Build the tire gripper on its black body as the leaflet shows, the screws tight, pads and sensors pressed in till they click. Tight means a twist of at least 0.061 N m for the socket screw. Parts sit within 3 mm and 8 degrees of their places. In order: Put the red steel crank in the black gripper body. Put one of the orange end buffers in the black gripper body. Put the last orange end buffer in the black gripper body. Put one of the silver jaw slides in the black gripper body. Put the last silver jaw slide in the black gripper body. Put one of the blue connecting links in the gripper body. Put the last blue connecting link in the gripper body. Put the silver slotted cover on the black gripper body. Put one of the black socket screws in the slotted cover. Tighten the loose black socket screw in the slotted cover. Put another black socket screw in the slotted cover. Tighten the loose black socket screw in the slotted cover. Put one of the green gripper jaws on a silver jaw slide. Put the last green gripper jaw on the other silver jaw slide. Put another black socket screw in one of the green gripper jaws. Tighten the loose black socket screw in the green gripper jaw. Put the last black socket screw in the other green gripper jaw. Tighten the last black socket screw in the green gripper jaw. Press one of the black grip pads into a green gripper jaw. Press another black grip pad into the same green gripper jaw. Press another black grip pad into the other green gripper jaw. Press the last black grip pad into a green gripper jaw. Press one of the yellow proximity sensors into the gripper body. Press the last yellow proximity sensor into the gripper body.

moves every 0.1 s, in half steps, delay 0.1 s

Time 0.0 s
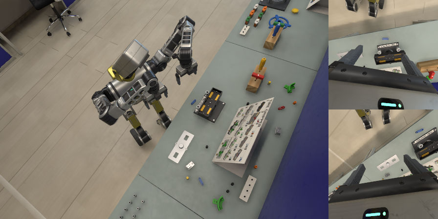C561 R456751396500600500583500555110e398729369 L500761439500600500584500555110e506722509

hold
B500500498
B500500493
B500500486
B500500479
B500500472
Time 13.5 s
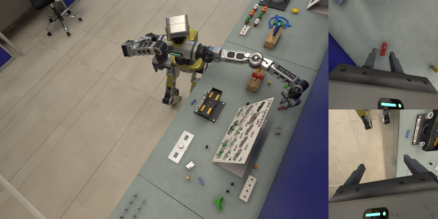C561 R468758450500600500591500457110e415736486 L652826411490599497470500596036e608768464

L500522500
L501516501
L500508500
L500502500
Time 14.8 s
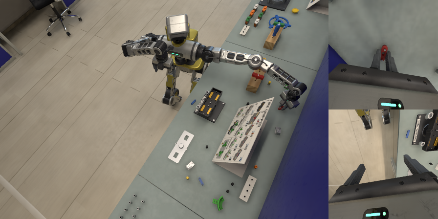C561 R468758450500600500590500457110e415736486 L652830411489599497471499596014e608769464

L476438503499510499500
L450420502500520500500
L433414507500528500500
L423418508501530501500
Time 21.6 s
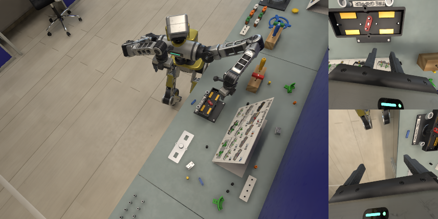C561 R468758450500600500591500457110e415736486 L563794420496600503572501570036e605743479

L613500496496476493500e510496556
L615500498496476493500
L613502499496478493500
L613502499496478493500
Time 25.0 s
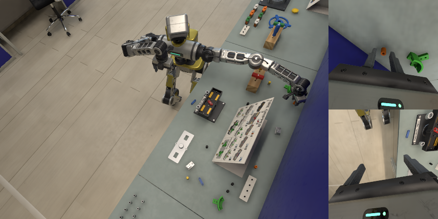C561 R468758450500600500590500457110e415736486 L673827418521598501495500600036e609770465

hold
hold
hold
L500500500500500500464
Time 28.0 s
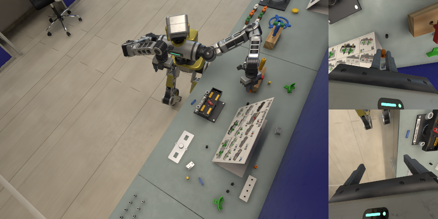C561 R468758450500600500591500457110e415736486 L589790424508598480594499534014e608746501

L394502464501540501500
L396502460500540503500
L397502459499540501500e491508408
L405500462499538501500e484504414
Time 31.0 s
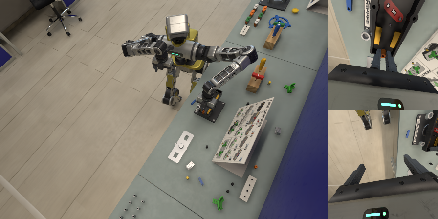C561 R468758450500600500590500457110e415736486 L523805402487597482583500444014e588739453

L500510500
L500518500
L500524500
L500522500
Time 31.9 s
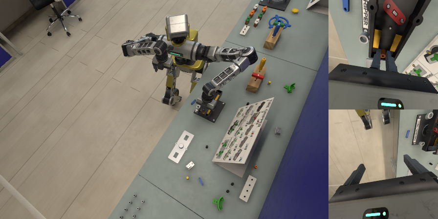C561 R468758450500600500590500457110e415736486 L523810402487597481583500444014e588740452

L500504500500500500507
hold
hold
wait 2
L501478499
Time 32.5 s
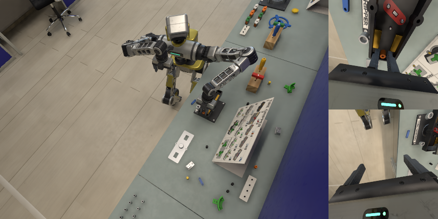C561 R468758450500600500590500457110e415736486 L523810402487597481583500444021e588740452

L501456499
L499454499
L497468500
L500480500
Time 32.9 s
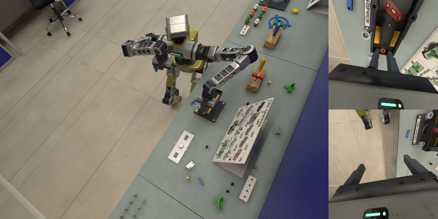C561 R468758450500600500590500457110e415736486 L523802402487597481583500444021e588738454

L500486500
hold
hold
hold
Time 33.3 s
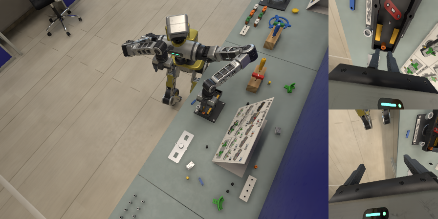C561 R468758450500600500590500457110e415736486 L523800402487597481583500444021e588737454

hold
hold
hold
L500502500
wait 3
B500500505
B500500518
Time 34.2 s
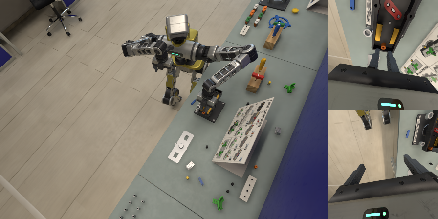C561 R468758450500600500591500458110e415736486 L523800402487597481583500444021e589738454

L501500501 B500500536
R503500500 L504500502 B500500551
B500500558
B500500555
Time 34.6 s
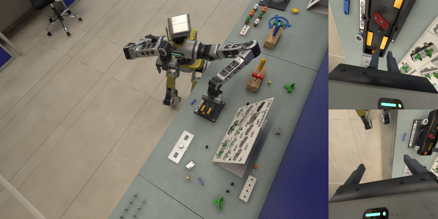C561 R477758447500600500595500468110e422736475 L538800407490597480589500454021e598738468

B500500543
B500500526
B497500509
L496500498 B486500500
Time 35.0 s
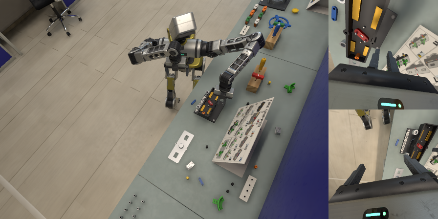C561 R487758446500600500598500479110e427736469 L552800412492597479593500464021e604738478

B470500498
B455500499
B447500500
L501498501 B447500501
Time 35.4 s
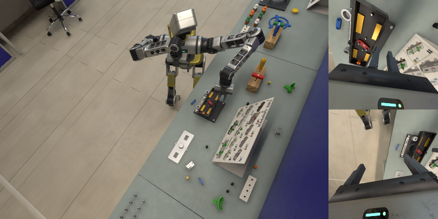C561 R490758459500600500598500479110e430736486 L554800425492597479593500464021e607737493

R499500499 B454500501
B467500500
B483500499
B496500494
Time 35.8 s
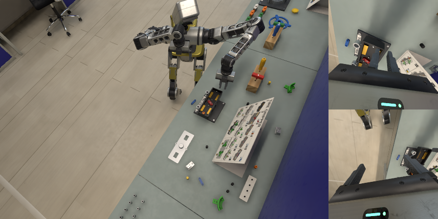C561 R493758477500600500598500479110e434736501 L558800443492597479593500464021e610738508

B502500480
B502500462
R497500503 L497500500 B501500447
B500500438
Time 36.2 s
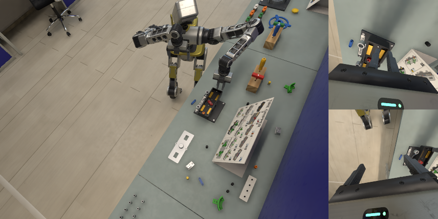C561 R487758477500600500596500471110e428736507 L549800439490597480590500457021e604738497

L497500500 B499500435
B499500438
B499500447
B500500462
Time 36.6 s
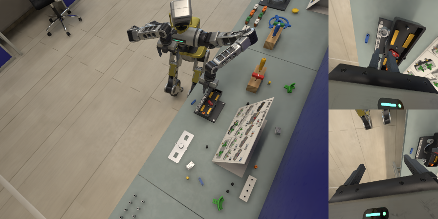C561 R471758482500600500589500454110e419736522 L525800433487597482581500441021e590737480

R501500499 B500500480
L503500500 B502500494
L504500499 B506500501
B513500501
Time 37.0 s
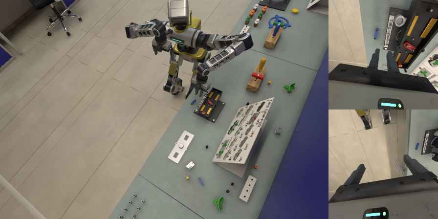C561 R467758484500600500586500449110e417736524 L518800431486597482577500437021e587737476

B520500500
B527500500
B533500500
B539500500
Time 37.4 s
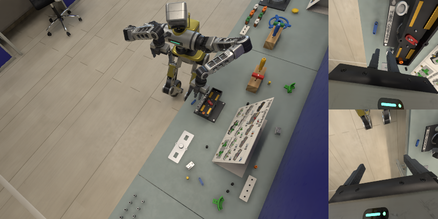C561 R462758476500600500586500449110e412736515 L513800423486597482578500437021e582738467

B545500499
B550500500
B554500500
B559500500
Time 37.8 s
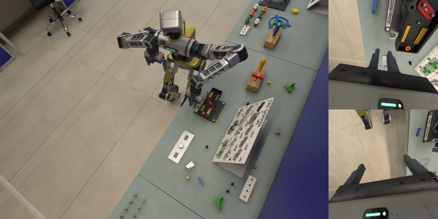C561 R452758458500600500586500449110e401736497 L503800406486597482578500437021e571738449

B563500500
B566500500
B568500500
B571500500
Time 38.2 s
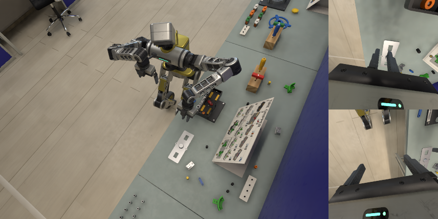C561 R438758435500600500586500449110e387736472 L489800382486597483578500437021e557738425

B573500500
B574500500
B574500500
B573500500
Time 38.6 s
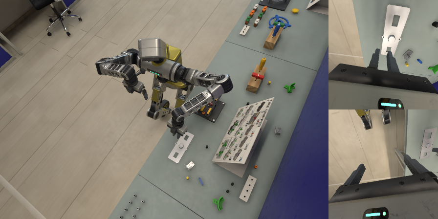C561 R422758408500600500586500449110e371736445 L473800355486597483578500437021e541738397

B573500499
B571500499
B569500500
B567500500
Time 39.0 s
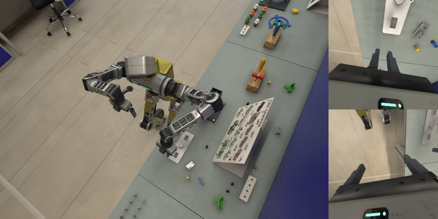C561 R406758381500600500586500449110e355736419 L457800328486597483577500437021e525738371

B564500500
B560500500
B555500500
B550500500
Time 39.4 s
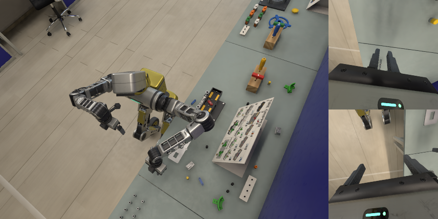C561 R393758358500600500586500449110e342736396 L444800305486597483577500437021e512738348

B545500500
B540500500
B534500500
B528500500
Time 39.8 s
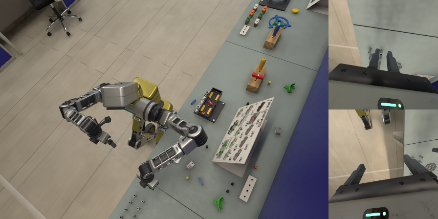C561 R383758342500600500586500449110e333736381 L434800289486597483577500437021e503738333

B522500500
B515500500
B508500500
hold
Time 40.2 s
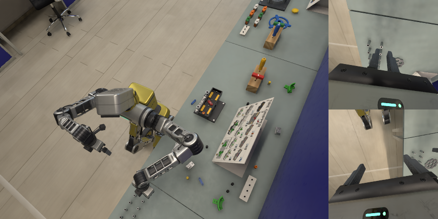C561 R379758334500600500586500449110e329736375 L430800282486597483577500437021e499738327

hold
hold
hold
hold
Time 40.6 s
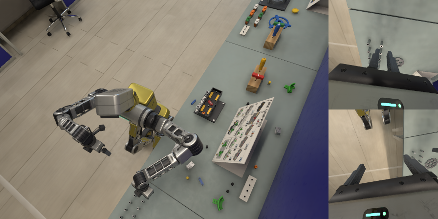C561 R379758334500600500586500449110e330736375 L430800282486597483577500437021e500738327

L500500500500500500514
hold
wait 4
L503498500
L517492498
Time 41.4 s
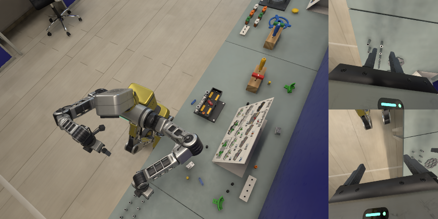C561 R379758334500600500586500449110e329736375 L430800282486597483577500437035e500738327

L531484496
L533484497
L518492499
hold
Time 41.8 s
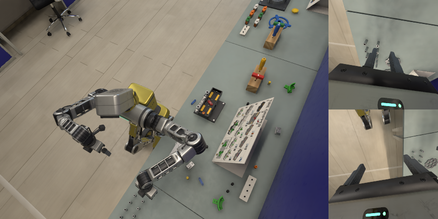C561 R379758334500600500586500449110e329736375 L436798281485597483577500437035e504740329

hold
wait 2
L504502496501496499500
L518504487504482499500
L536508475508462500500e497494503
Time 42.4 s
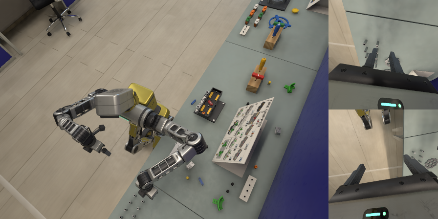C561 R379758334500600500586500449110e329736375 L436798280487598483579500439035e504740329

L558512460514444501500e496490504
L583514451516424499500e496488504
L607514445516408496500e494488505
L628510445514394495500e493486507
